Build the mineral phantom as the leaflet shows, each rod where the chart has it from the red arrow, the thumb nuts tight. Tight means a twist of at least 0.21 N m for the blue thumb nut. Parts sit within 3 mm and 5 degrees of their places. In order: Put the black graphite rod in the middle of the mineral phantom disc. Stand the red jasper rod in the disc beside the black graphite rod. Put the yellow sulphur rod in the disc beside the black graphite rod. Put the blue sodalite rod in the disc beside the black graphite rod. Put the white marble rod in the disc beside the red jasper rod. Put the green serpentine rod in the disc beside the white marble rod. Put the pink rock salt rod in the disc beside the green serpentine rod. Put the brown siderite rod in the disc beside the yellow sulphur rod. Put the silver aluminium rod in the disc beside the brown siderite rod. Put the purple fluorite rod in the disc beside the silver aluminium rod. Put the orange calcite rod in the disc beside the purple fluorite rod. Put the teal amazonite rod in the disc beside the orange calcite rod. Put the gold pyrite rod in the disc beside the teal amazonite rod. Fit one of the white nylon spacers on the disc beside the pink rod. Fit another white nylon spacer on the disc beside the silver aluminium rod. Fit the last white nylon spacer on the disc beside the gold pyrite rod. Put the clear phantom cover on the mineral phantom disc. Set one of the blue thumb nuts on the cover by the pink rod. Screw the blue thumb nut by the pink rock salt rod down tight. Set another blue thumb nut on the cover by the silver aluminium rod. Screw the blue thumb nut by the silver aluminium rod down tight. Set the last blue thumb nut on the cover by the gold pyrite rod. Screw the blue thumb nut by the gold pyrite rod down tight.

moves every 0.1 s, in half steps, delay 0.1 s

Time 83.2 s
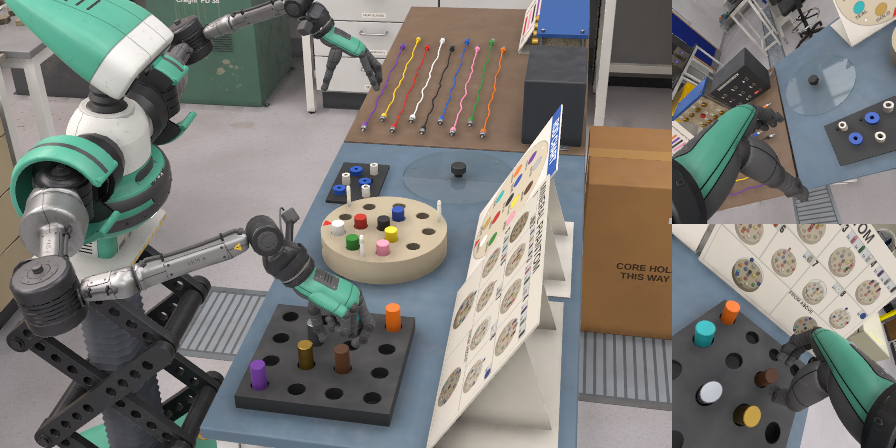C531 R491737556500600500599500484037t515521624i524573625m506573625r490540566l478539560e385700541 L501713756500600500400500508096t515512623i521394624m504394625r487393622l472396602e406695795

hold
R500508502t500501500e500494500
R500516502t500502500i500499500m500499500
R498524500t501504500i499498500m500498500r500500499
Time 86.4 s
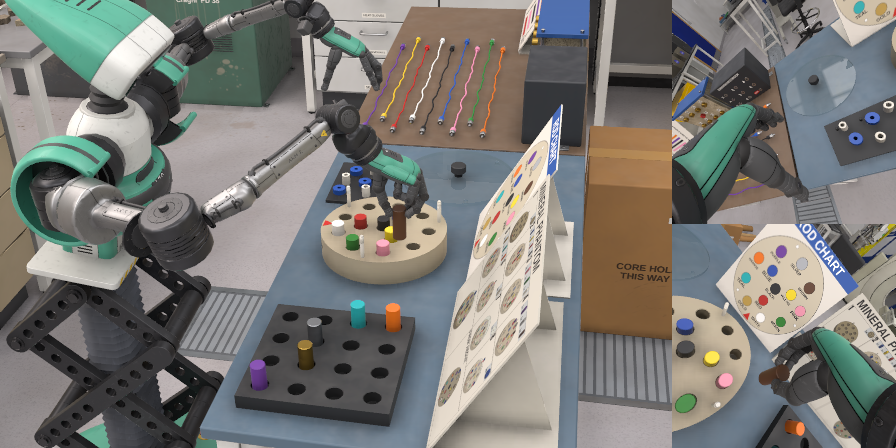C531 R520716623499600500599501513017t515530624i524563625m506563625r490542556l478541551e429690568 L501713756500600500400500508096t515512623i521394624m504394625r487393622l472396602e406696795

R537538580500490500500
R524560550501494498500i498493498m500493497
R511564520t501514496
R502550501
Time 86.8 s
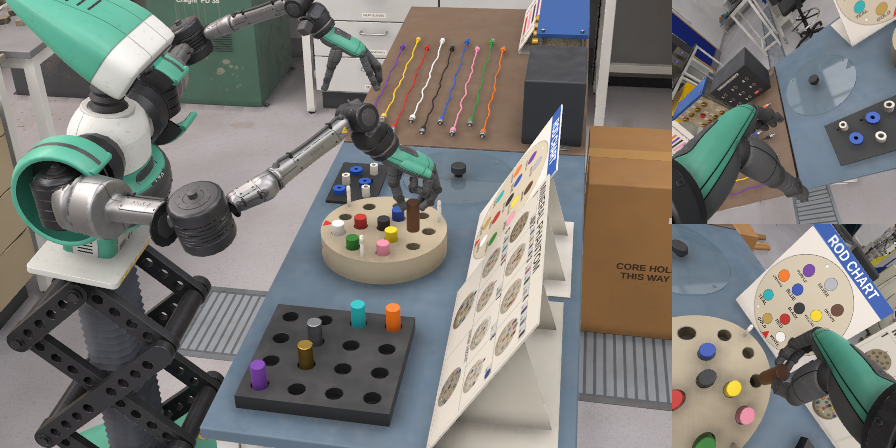C531 R527725637499600500598501520018t515530624i524563625m506563625r490542556l478541551e438693580 L501713757500600500400500508096t515512623i521394624m504394625r487393622l472396602e406696795

R499526496
hold
hold
hold
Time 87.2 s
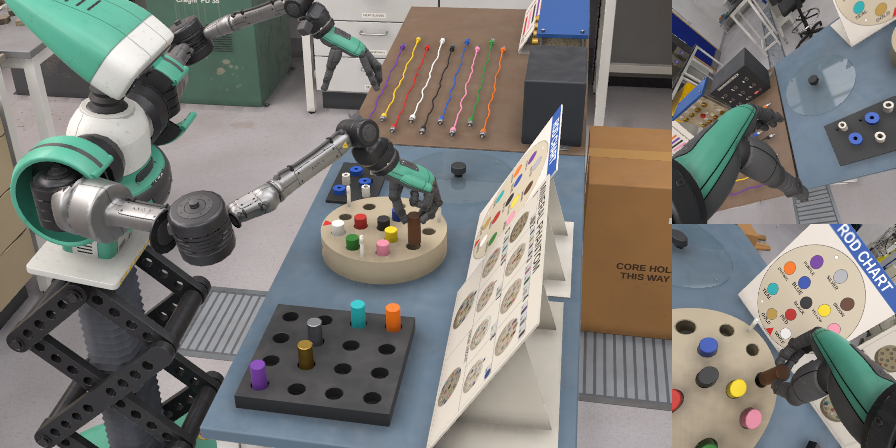C531 R527730637500600500598500520018t515530624i523563625m506563625r490542556l478541551e438696579 L501713756500600500400500508096t515512623i521394624m504394625r487393622l472396602e406696795

hold
R496504501
R494508501
R496512501e500498498
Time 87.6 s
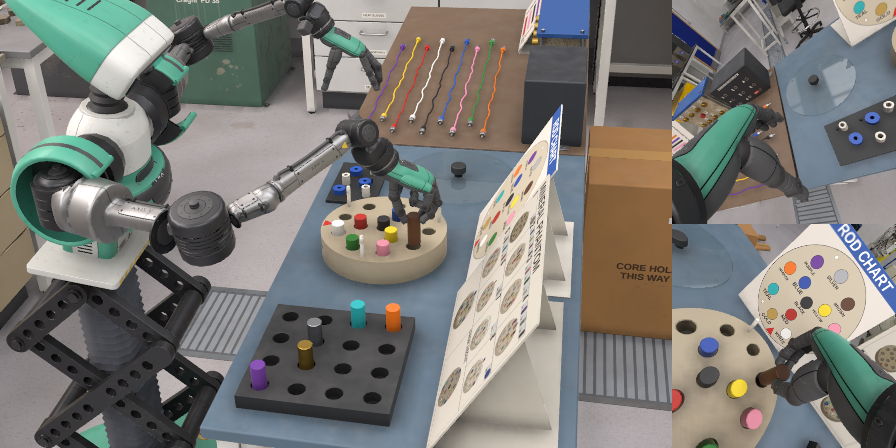C531 R527731637500600500598500520018t515530624i523563625m506563625r490542556l478541551e438696579 L501713756500600500400500508096t515512623i521394624m504394625r487393622l472396602e406696795

R499514502
R500516502
R498520500
R500528498
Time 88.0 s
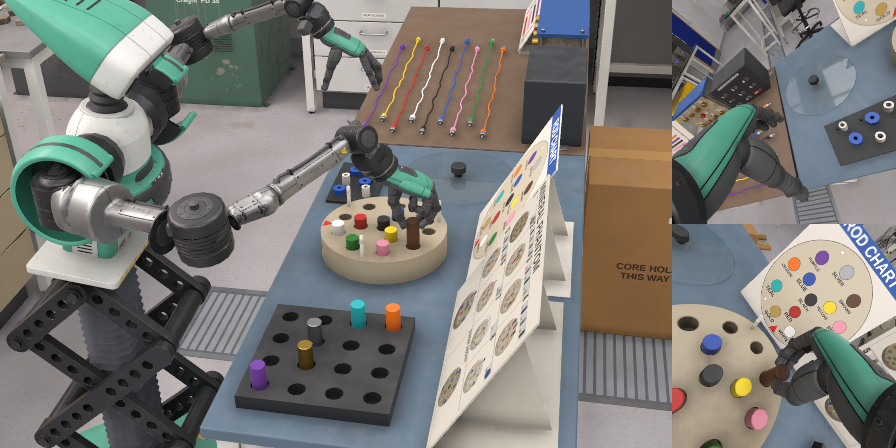C531 R527734638500600500598500520018t515530624i523563625m506563625r490542556l478541551e437697579 L501713756500600500400500508096t515512623i521394624m504394625r487393622l472396602e406695795

R501536498t500511497i499494498m500495498
R500540500t500504499i500498499m500498499
R498534500t500499500i500501500m500501500
R498520500t500499500i500502500m500501500
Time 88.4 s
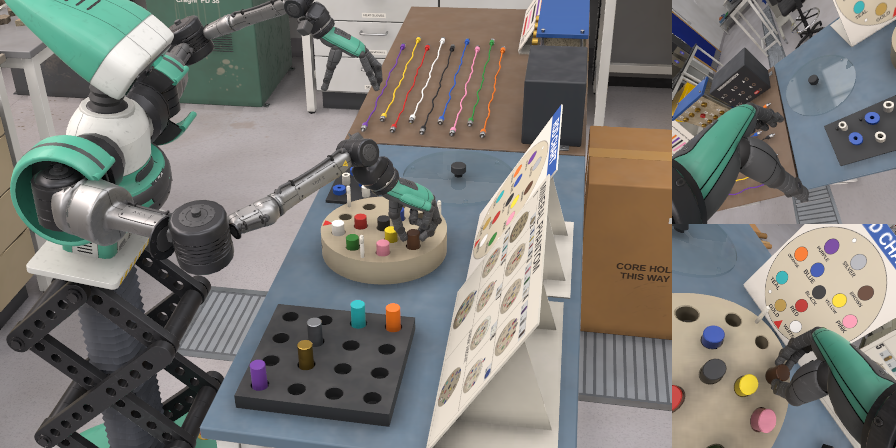C531 R527741637500600500598500520019t515530624i524563625m506564625r490542556l478541551e437700578 L501713756500600500400500508096t515512623i521394624m504394625r487393622l472396602e406695795

Rt500498500i500502500m500502500
Rt500498500i500502500m500502500
Rt500495500i500504500m500505500r500499501l500499501
Ri500504500r500497503l500499504
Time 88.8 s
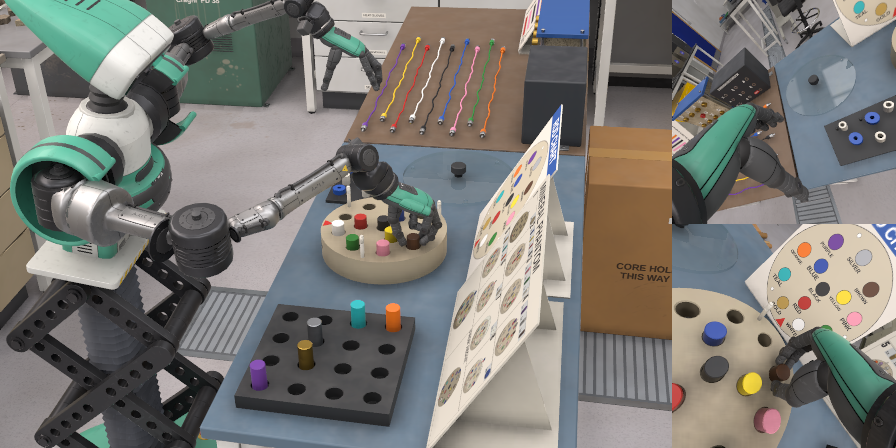C531 R526743637500600500598500520024t515527624i524566625m506566625r490542556l478541551e437701578 L501713756500600500400500508096t515512623i521394624m504394625r487393622l472396602e406695795

Rr500498506l500499503
R500490500l501499506
R500474500r500500503
R497446497r500500502l501499504
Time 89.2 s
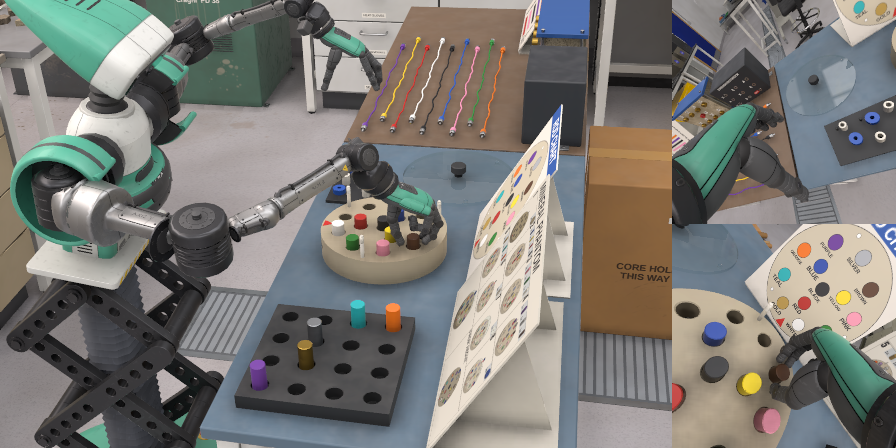C531 R527742637500600500598500520031t515524624i524569625m506570625r490540562l479540557e437701578 L501713756500600500400500508096t515512623i521394624m504394625r487393622l472396602e406695795

R491418490r500500502l500500502e497460495
R476416467500504500500i500501500m500501500r500500502l500500501
R454440437500508500500r500500502
R436474412500512502500t500499500r500500502
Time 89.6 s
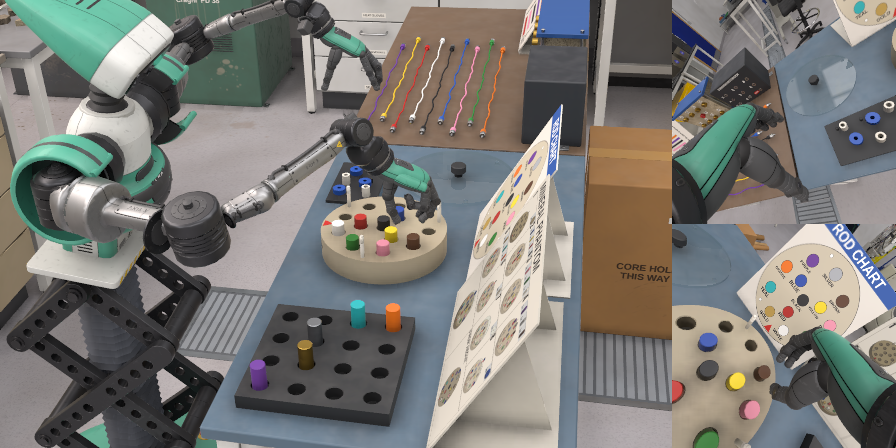C531 R524727633500600500598500518032t515524624i524570625m506570625r490540564l479539559e436695576 L501713757500600500400500508096t515512623i521394624m504394625r487393622l472396602e406695795

R430490403500514502500
R428496404500514502500i500501500m500501500e426500423
R424500405499512502500t500499500e419500427
R422500403499512502500t500499500e415502434
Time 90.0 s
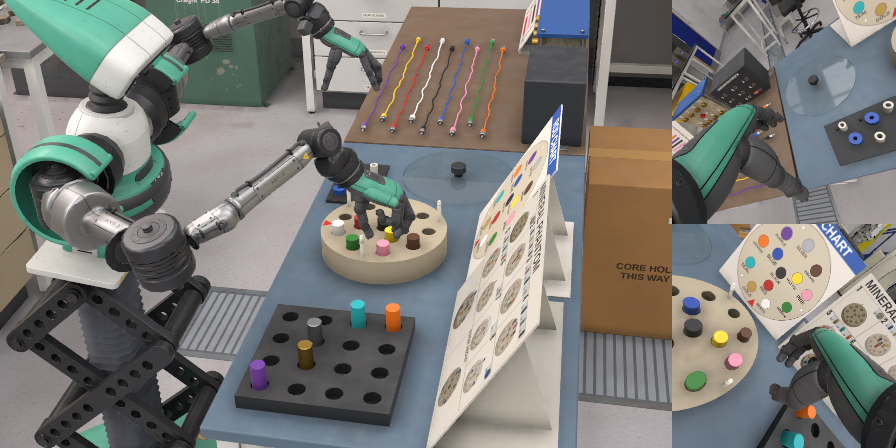C531 R510725615500600501600500509033t515523624i524571625m506571625r490540566l479539559e423695560 L501713756500600500400500508096t515512623i521394624m504394625r487393622l472396602e406695795

R424502403500512502500e407508438
R426502402500512502500t500499500i500501500m500501500e405506446
R428500402500512502500t500499500e403504455
R428500404500512502500t500498500i500502500m500501500e401500464
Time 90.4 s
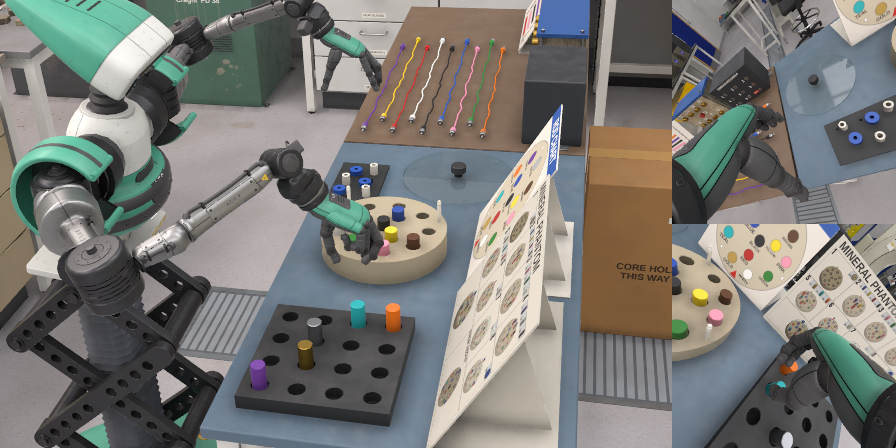C531 R495725596500600500600500501035t515522624i524572625m506572625r490540566l479539559e405696548 L501713756500600500400500508096t515512623i521394624m504394625r487393622l472396602e406696795

R429508408500514502500i500501500e399502470
R439524424499512502500t500499500
R456546443
R474558467
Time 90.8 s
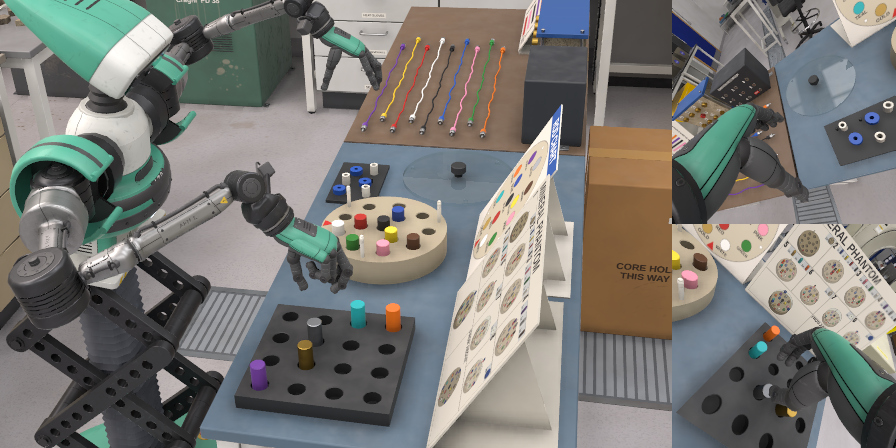C531 R482728579500600500600500492037t515521624i524573625m506573625r490540566l479539559e385696542 L501713756500600500400500508096t515512623i521394624m504394625r487393622l472396602e406695795

R488550484
R497532497500500500500
hold
hold
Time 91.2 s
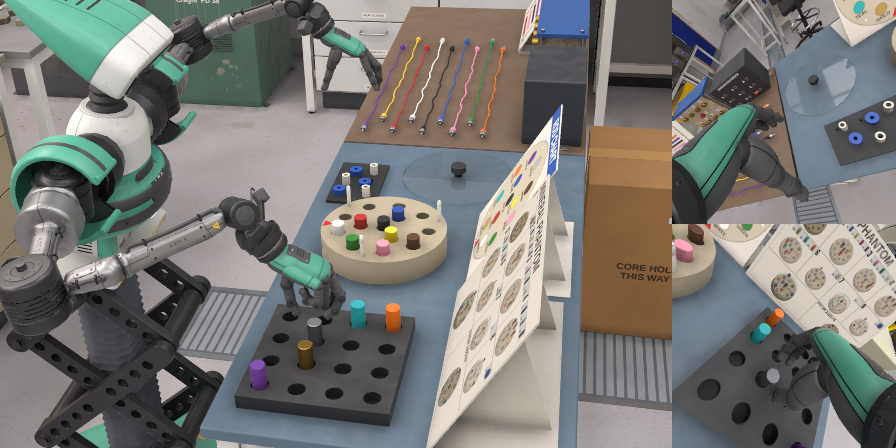C531 R480737576499600500600501492037t515521624i524573625m506573625r490540566l479539559e379698541 L501713756500600500400500508096t515512623i521394624m504394625r487393622l472396602e406695795

hold
R500508500t500501500i500499500
R500518502t500502500i500498500m500499500
R499528502t501504500i500499500
R499530502t500502500i500499500m500498500
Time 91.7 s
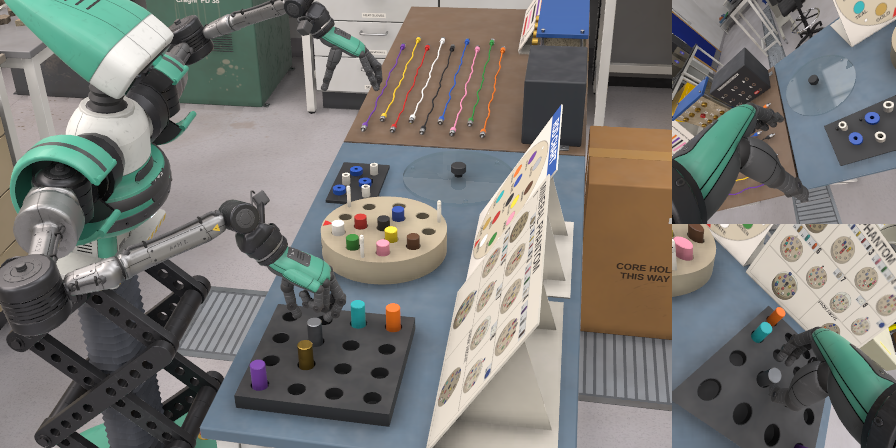C531 R480738576499600500600501492036t515521624i524572625m506573625r490540566l479539559e379699541 L501713756500600500400500508096t515512623i521394624m504394625r487393622l472396602e406695795

R498526500t500506500i500494500m500493500
R500518500t500504500i500490500m500490500
R500510500t500504500m500496500
Rt500504500i500496500m500495500
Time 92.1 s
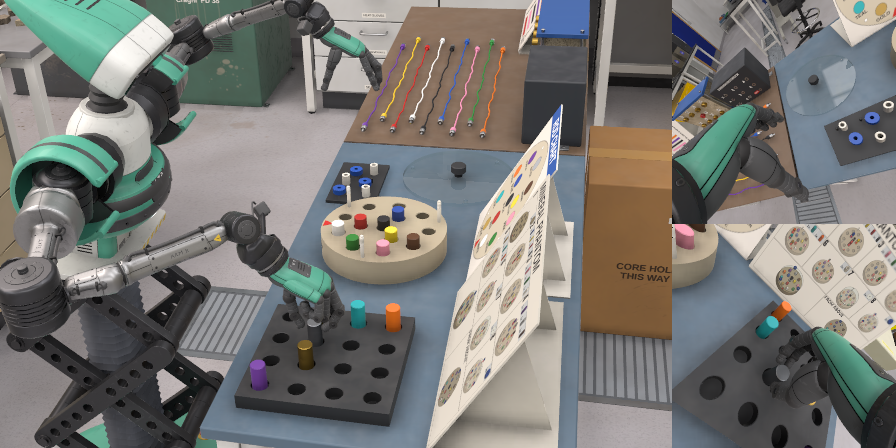C531 R480743576499600500600501492025t515527624i524567625m506566625r490540566l479539559e378700541 L501713756500600500400500508096t515512623i521394624m504394625r487393622l472396602e406695795

Ri500498500
Rt500504499m500498499
Rt501514496i499492498m500494497r500501498l500500498
R500490500t502522492i498489496m500490495r500500497
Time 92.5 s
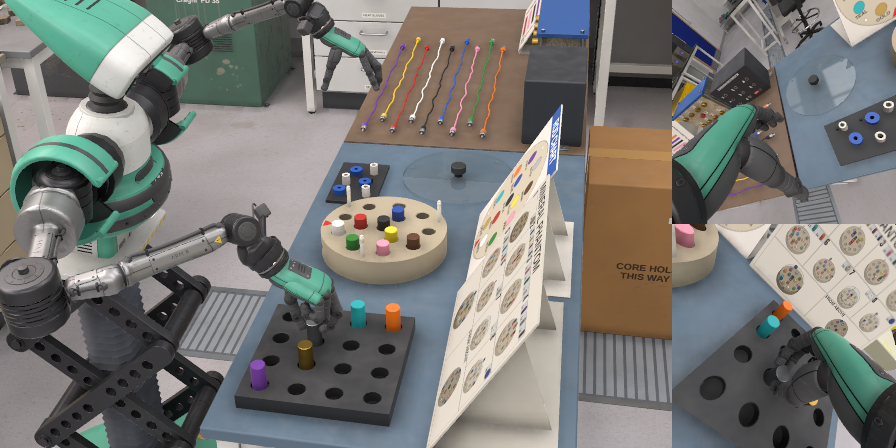C531 R480744576499600500600501492020t515528625i524563625m506563626r490540566l479539559e378700541 L501713756500600500400500508096t515512623i521394624m504394625r487393622l472396602e406695795

R500474500t502519493m500491496l501500497
R500442502t502519494i498489496m500490496r500500497
R501410504t501511497i499492498m500493498r500500497l501501498
R509390512t501513497m499492498r500500497l501501498
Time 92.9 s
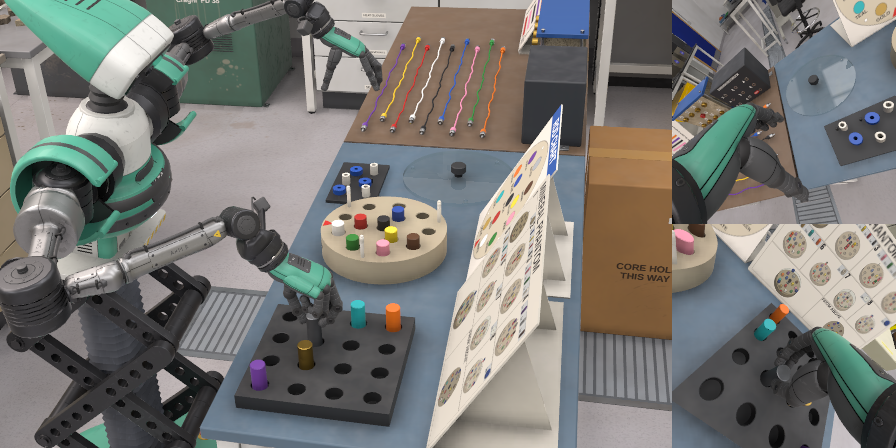C531 R480739576499600500600501492017t515530624i524562625m506563625r490540563l479539556e379699541 L501713756500600500400500508096t515512623i521394624m504394625r487393622l472396602e406695795

R518390525t501515495i498491497m499492497r500500497l500500498e546474506
R534414549500498500500t501517495l500500498
R552450574500492500500t501515496i498493498m500493497r500501497l500500498
R567482593500488502500t501514496l500501498
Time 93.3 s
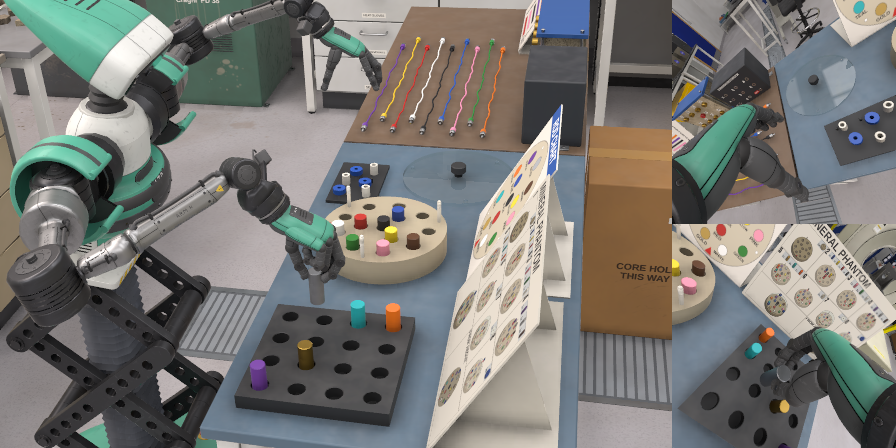C531 R483719581500600500600500492017t515530624i524561625m506562625r490540559l479540554e387694542 L501713756500600500400500508096t515512623i521394624m504394625r487393622l472396602e406695795

R574496598500488500500m500494498l500501498
R574498598500488500500t501513497r499501499
R572500596500488498500t501512497i499493498r499501499l500501499e593486554
R570498597500490498500
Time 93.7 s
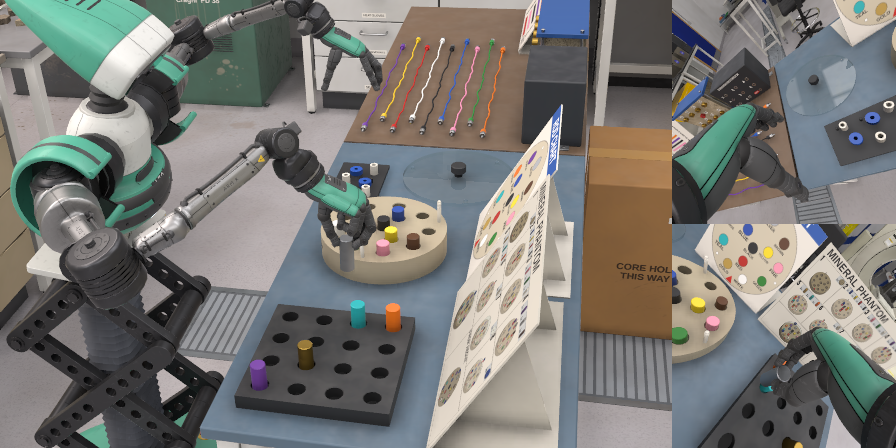C531 R497716600499600500600501500017t515530624i524561625m506563625r490541557l479541552e408693550 L501713756500600500400500508096t515512623i521394624m504394625r487393622l472396602e406695795

R572496596500490498500t501511497i499494498m500494498r500501499
R573496600500490498500m500495498
R575498602501490498500t500510497r500501499
R575500602501490498500i499495498
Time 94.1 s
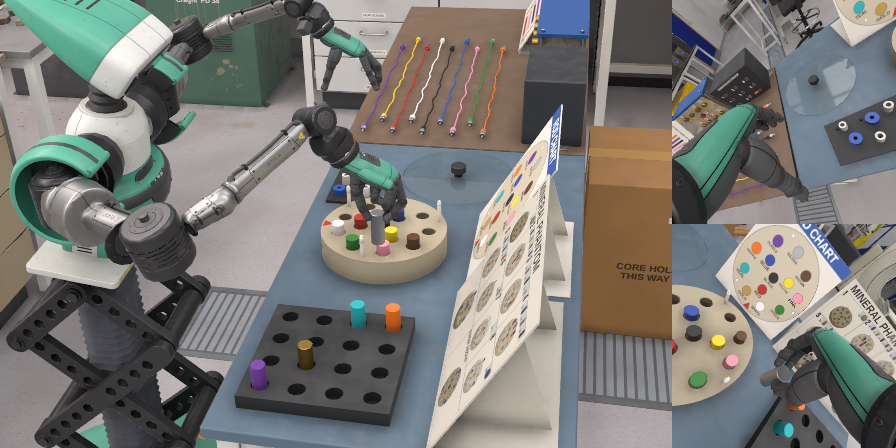C531 R511716619498600500600502508017t515529624i524561625m506563625r490542556l478542551e426691563 L501713756500600500400500508096t515512623i521394624m504394625r487393622l472396602e406695795

R574504598500490498500e561488595
R573508594500488498500
R572514590500488498500t501511497i499494498r500501500
R560534572501490498500t501512497m500494498
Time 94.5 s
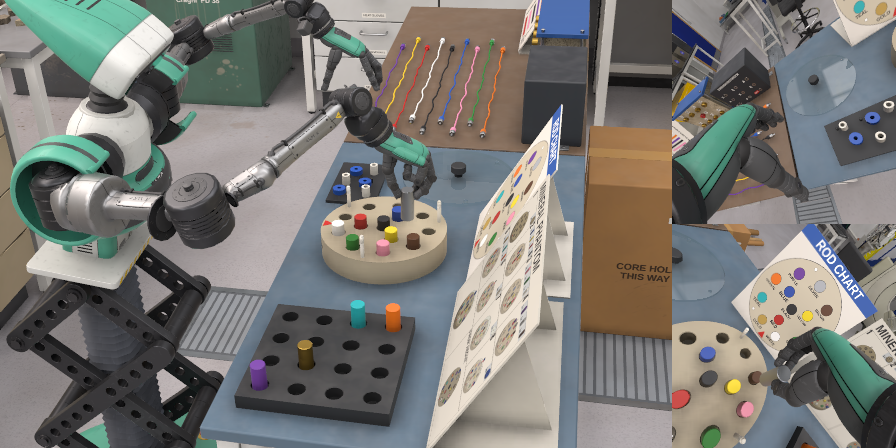C531 R526716639498600500599502515018t515529624i524561625m506563625r490543556l478542551e439689583 L501713756500600500400500508096t515512623i521394624m504394625r487393622l472396602e406695795

R540558546m500494497
R519566520
R507554504
R501532498
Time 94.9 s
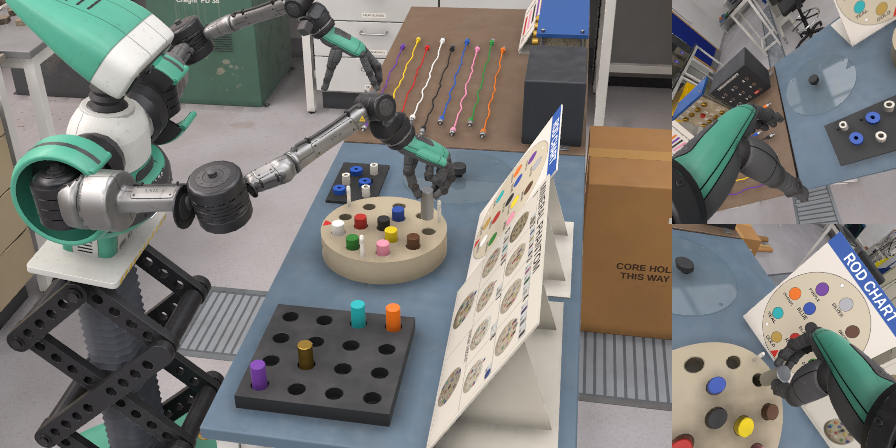C531 R535726650498600500598502520017t515529624i524561625m506563625r490543556l478542551e444693596 L501713757500600500400500508096t515512623i521394624m504394625r487393622l472396602e406695795

Rt501513496
Ri498493498
hold
R500500500
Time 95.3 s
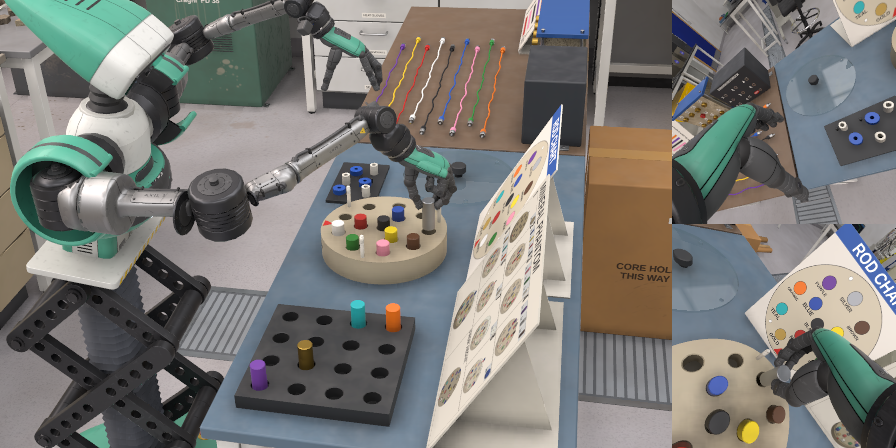C531 R535730650499600500598501520017t515530624i524561625m506563625r490543556l478542551e444695595 L501713756500600500400500508096t515512623i521394624m504394625r487393622l472396602e406695795

hold
R500502502
R500506502
R499512502
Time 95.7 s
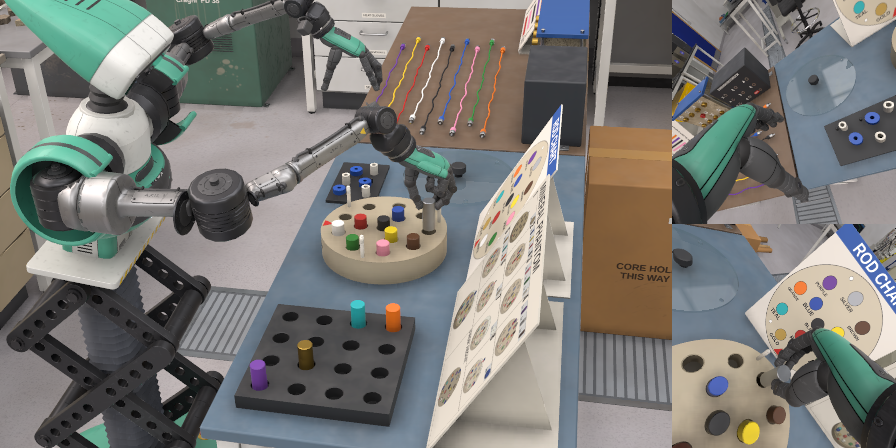C531 R535731650499600500598501520017t515530624i524561625m506563625r490543556l478542551e444695595 L501713756500600500400500508096t515512623i521394624m504394625r487393622l472396602e406695795

R499514502
R500516500
R500520500e499502496
R498528499
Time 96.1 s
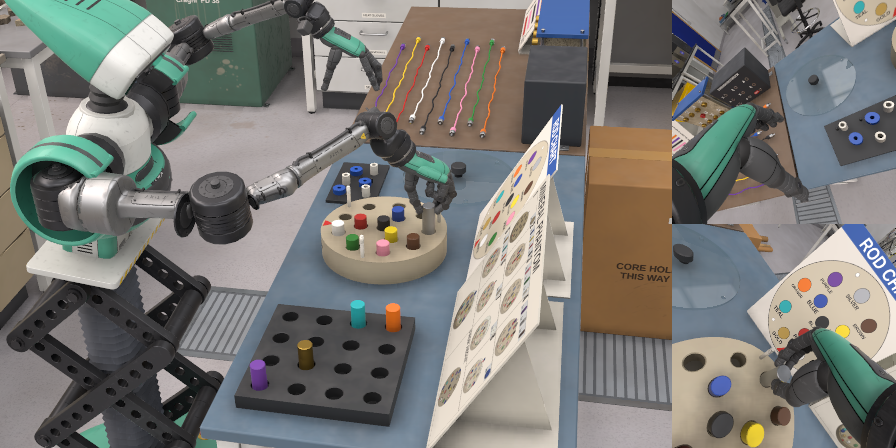C531 R535734650499600500598501520017t515530624i524561625m506563625r490543556l478542551e444696595 L501713756500600500400500508096t515512623i521394624m504394625r487393622l472396602e406695795

R496536499t500510497i499495498m500495498
R498538500t500503499i500498499m500498499
R498534500t500499500i500501500m500501500
R498520500t500499500i500501500m500501500
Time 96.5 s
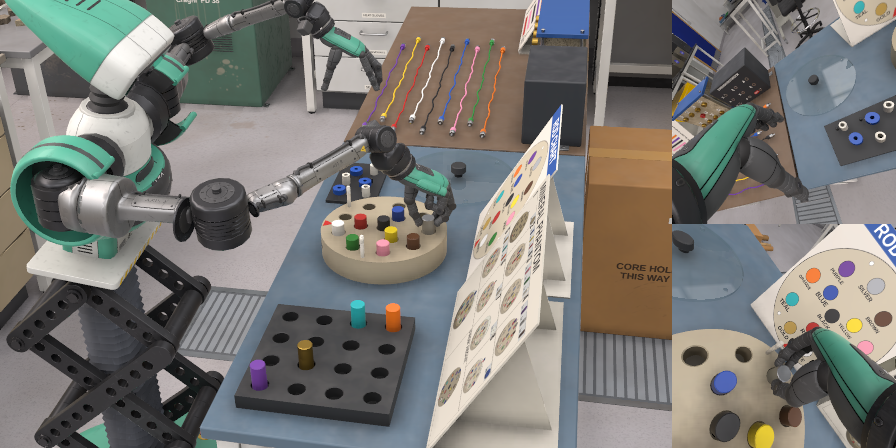C531 R535741650499600500598501520018t515529624i524561625m506563625r490543556l478542551e444699594 L501713756500600500400500508096t515512623i521394624m504394625r487393622l472396602e406696795

Rt500498500i500502500m500502500
Rt500498500i500502500m500502500
Rt500495500i500507500m500505500r500499501l500499501
Rt500497500m500505500r500500503l500500503
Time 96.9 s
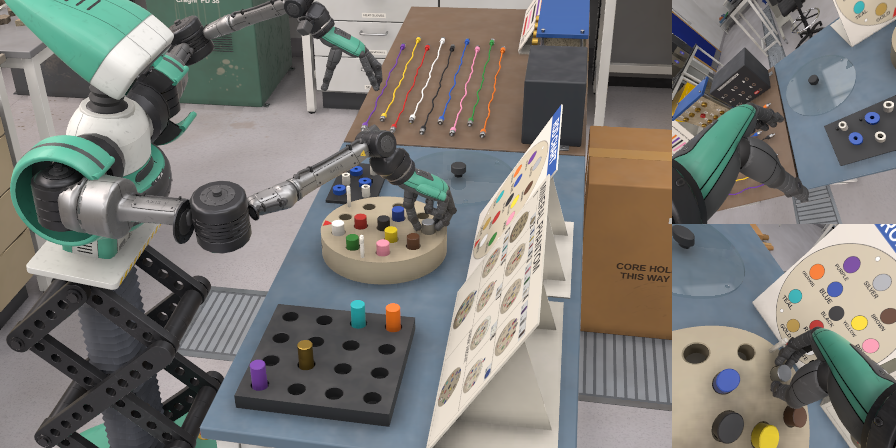C531 R535743651499600500598501520023t515527624i524564625m506566625r490543556l478542551e444700594 L501713756500600500400500508096t515512623i521394624m504394625r487393622l472396602e406696795

Rm500503500r500499504l500499503
R500490500r500499503l501498506
R500476502r500498506
R500448500l500500503
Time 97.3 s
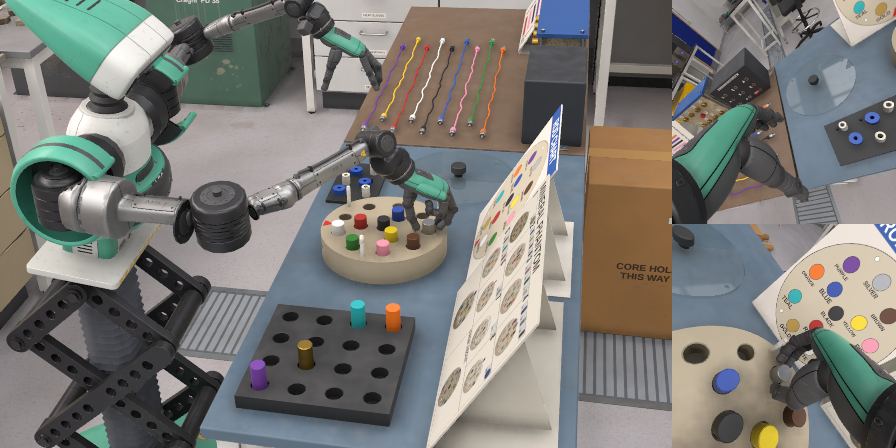C531 R535742650499600500598501520031t515524624i524570625m506570625r490542560l478540556e444700594 L501713756500600500400500508096t515512623i521394624m504394625r487393622l472396602e406696795

R494420493r500499504l500500502
R481414474500504500500t500499500r500500502
R461438448500508500500e478470440
R443468425500512500500i500501500m501501500r500500501l501500501
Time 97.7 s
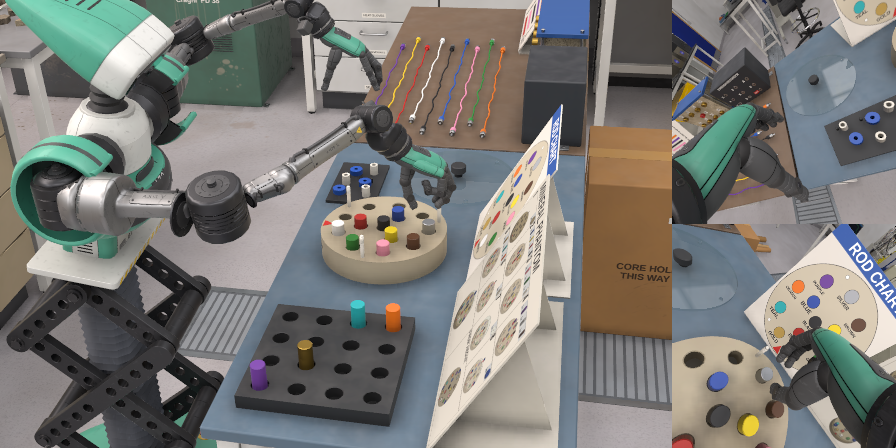C531 R533728648499600500598501518031t515524624i524570625m506570625r490541565l478539559e443695592 L501713757500600500400500508096t515512623i521394624m504394625r487393622l472396602e406696795

R434488413500512500500
R431496407500512502500
R429502408500512502500
R428502410499512502500e436502419
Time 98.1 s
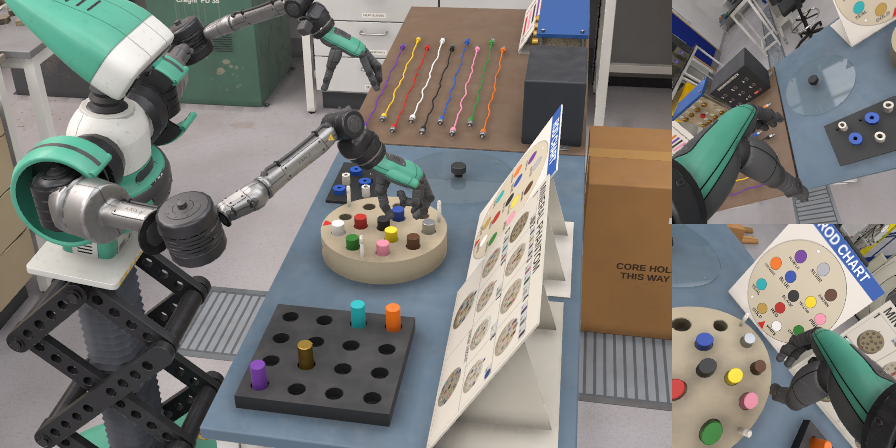C531 R520725630500600500600500510033t515523624i524571625m507571625r490540566l479539559e434693574 L501713756500600500400500508096t515512623i521394624m504394625r487393622l472396602e406696795

R430502410499512502500e428500422
R431500409500514502500t500499500e423500428
R431506405500514502500
R429504406500512502500i500501500m500501500
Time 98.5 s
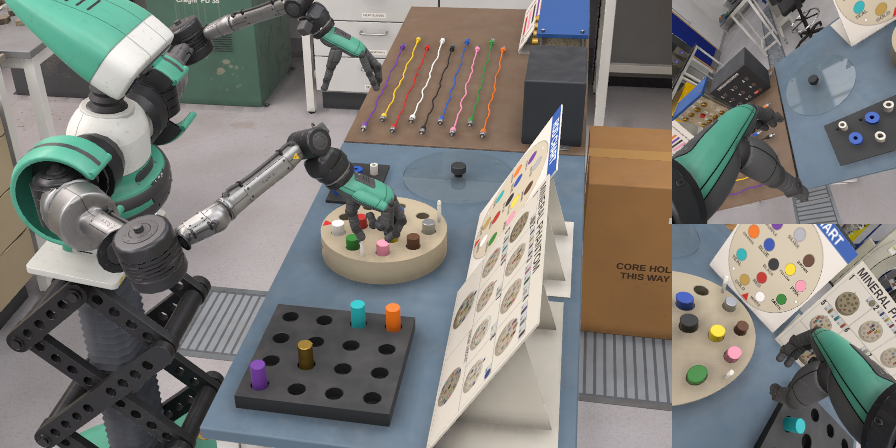C531 R506725613501600500600499501033t515523624i524571625m507571625r490540566l479539560e420694558 L501713756500600500400500508096t515512623i521394624m504394625r487393622l472396602e406696795

R427502406500512502500
R427500406500512502500
R428500404499512502500
R428500404499512502500t500499500
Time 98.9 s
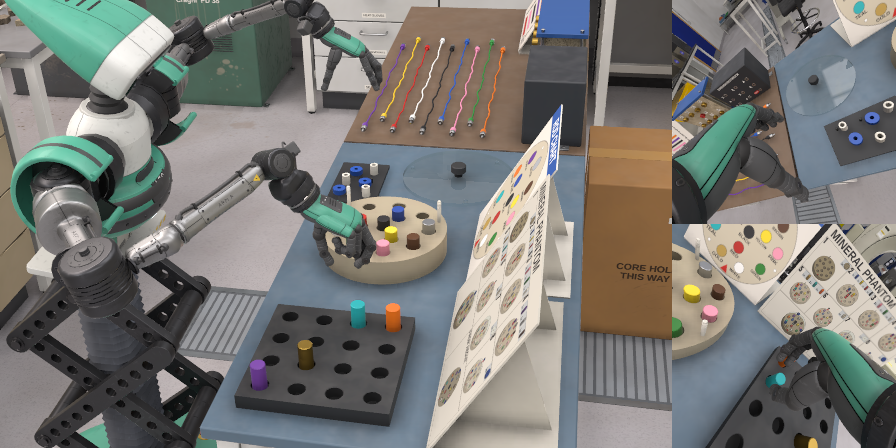C531 R492725594501600500600499492034t515522624i524572625m507572625r490540566l479539560e402696547 L501713756500600500400500508096t515512623i521394624m504394625r487393622l472396602e406696795

R429500406500514502500
R429500408500514502500i500501500m500501500
R431502407500512502500
R431500409500512502500
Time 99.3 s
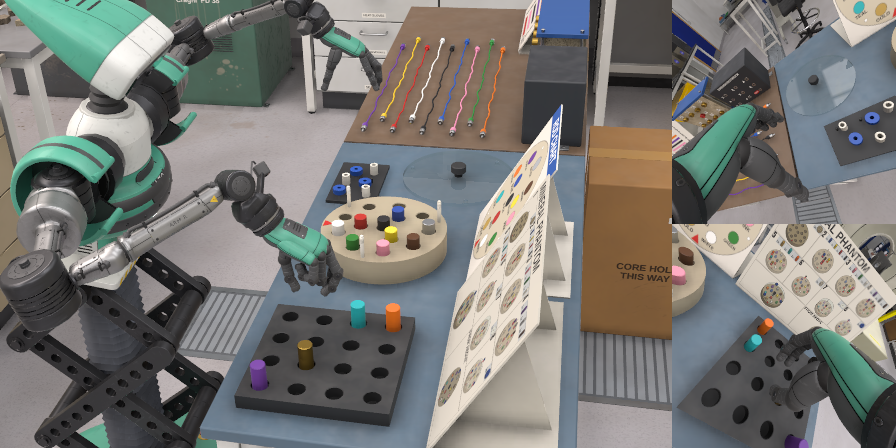C531 R478726575500600500599500483035t515522624i524572625m507572625r490540566l479539560e382697541 L501713756500600500400500508096t515512623i521394624m504394625r487393622l472396602e406696795

R430500412500512502500
R431504417500514502500t500499500
R437512424498514500500
R450526438498510500500
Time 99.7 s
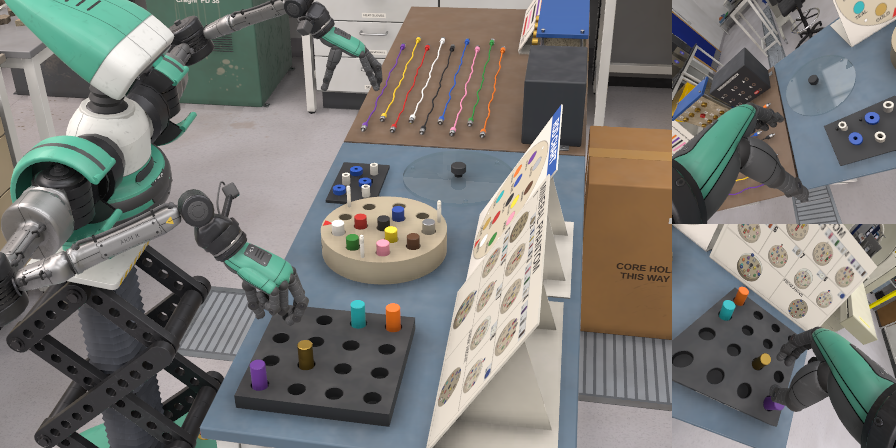C531 R464726558500600501597500474036t514521624i524573625m507573625r490540566l479539560e362696541 L501713756500600500400500508096t515512623i521394624m504394625r487393622l472396602e406696795

R464546453e447502512
R479552472500502502500e465506508
R491542486
R497524497
